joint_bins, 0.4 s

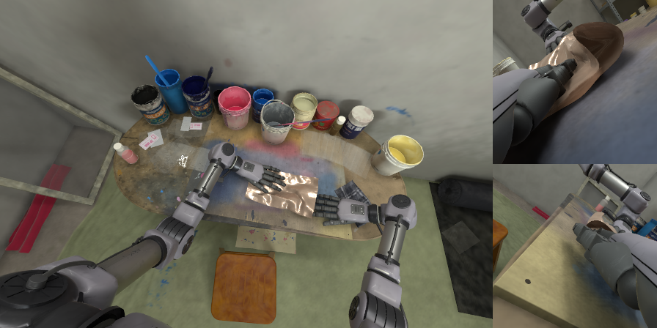R joints 27 12 64 66 -106 -99, 475 -209 470, -7 32 -94, -21 92 33, 29, tips 56 104 74, 30 143 97, 5 153 103, -20 145 98, -44 122 86. L joints 18 1 75 62 -86 -86, 490 87 454, 4 -41 -91, -9 91 -41, 29, tips 56 -104 74, 30 -143 97, 5 -154 101, -20 -145 98, -44 -122 85. Torso joints 157. Base. Camera 216 26 1248, 39 18 -91, 42 -91 0

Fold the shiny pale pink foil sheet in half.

129 139 126 138 128 129 77 128 128 128 128 128 128 128 128 128 128 128 128 128 128 128 128 128 128 128 128 128 39 128 128 128 128 128 128 128 129 129 128 127 127 128 128 128 128 128 128 128
